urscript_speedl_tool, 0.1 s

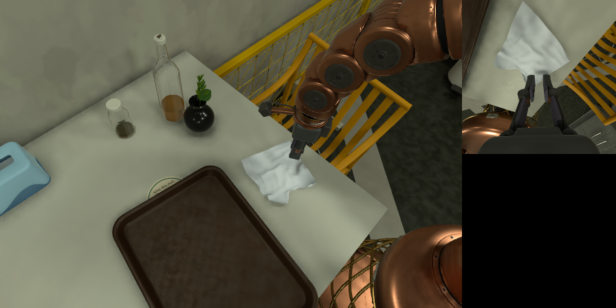R 180 614 385, 0 100 1, 24 -1 97, 15. Camera 718, 3 86 52, 100 -4 0

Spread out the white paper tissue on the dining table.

speedl(in_tool([-0.001, -0.031, 0.046, 0.02, -0.03, -0.66]), a=5)
rq_move(215)
